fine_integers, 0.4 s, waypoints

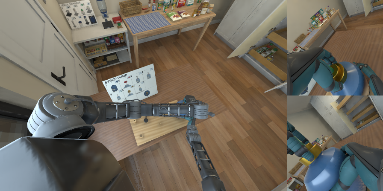R 604 54 918, 7 97 -24, 100 -7 0, 96, tips 17 -36 107, 21 112 121, 4 112 122, -13 109 120. L 599 67 1002, 0 0 -100, -71 -70 0, 51, tips 15 -14 124, 24 -80 125, 6 -80 125, -10 -40 63. Base. Camera 196 50 1669, 25 36 -90, 82 -58 0
60391,5357,91804,-14458,-13472,-11235,9600,1657,-3610,10687,2067,11207,12065,392,11182,12187,-1264,10909,12005,59932,6702,100233,-28962,12110,68,5093,1547,-1438,12430,2421,-8035,12531,621,-8027,12519,-997,-4029,6313,0,0,0

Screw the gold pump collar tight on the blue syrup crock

60422,5680,91870,-14422,-13475,-11233,9600,1532,-3250,10930,2067,11007,12065,394,11074,12217,-1258,10795,12042,60161,6718,100231,-23404,21020,100,3593,1729,-4692,11641,2177,-6163,12237,545,-6245,12035,-996,-4134,5829,-4,1,-2
